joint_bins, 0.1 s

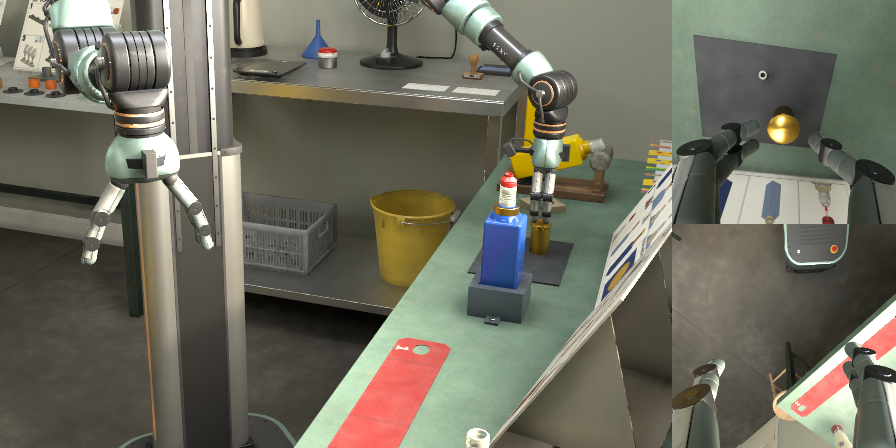R joints 25 0 81 0 -105 -90, 544 -237 254, 0 0 -100, 0 100 0, 126, tips 0 -75 146, 12 74 147, -12 74 147. L joints -17 49 67 -123 59 118, 276 596 93, 0 0 -100, -75 66 0, 53, tips 0 35 145, 12 -35 146, -12 -35 146. Torso joints 945. Base. Camera 1629 -481 690, -85 40 -35, 42 91 1

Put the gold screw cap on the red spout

128 128 128 128 128 128 255 128 128 128 128 128 128 128 128 128 133 123 120 125 127 123 107 128 128 128 128 128 128 128 128 128 128 128 128 128
